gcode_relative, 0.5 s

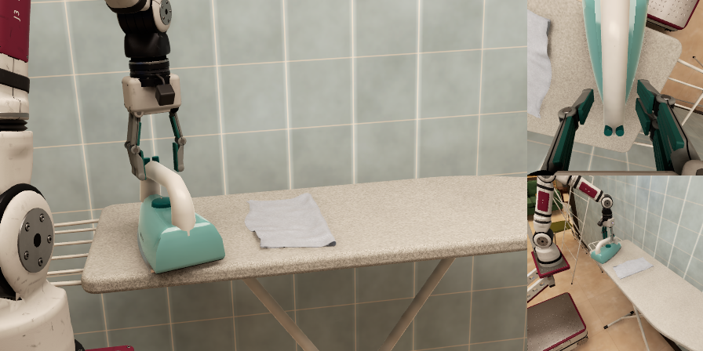R 693 -171 1025, 1 0 -100, -31 95 0, 56. Camera -384 -213 1302, 95 -12 -28, -14 -99 -5

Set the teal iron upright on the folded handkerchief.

G91 G1 X-0.4 Y0.1 Z-25.1 A0.0 B0.0 C-0.2 S56.1
